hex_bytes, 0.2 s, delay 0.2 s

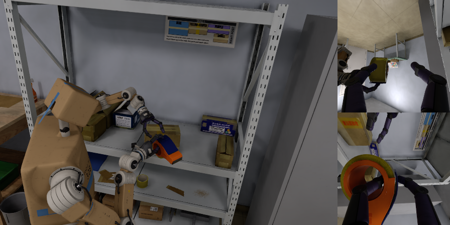R 11 669 1068, 59 -5 81, 1 -100 -7, 20, tips 0 -23 146, 0 13 145. L -18 720 1220, 56 53 -64, 75 0 66, 78, tips 0 48 146, 0 -47 147. Base. Camera 976, 3 43 90, 100 -7 0

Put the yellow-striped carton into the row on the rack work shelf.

8118037FF800800800F6280080D7EC8008008009689456A361E89E68E0008009197CF8006DB7C2800800800
